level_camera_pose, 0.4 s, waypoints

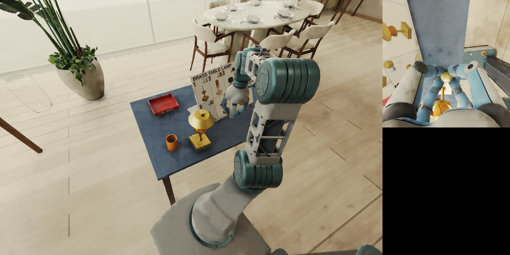R 202 561 568, 0 100 -1, -31 -1 -95, 19, tips 0 -18 157, 19 0 157, 0 20 156, -20 0 157. Base. Camera 744, 0 77 64, 100 0 0
R550640392500600499469499405019t500500500i500500500m500500500r500500500 B500500500

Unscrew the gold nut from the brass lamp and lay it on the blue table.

R556668394500600500456500410005t500512494i478499487m500480489r522499487
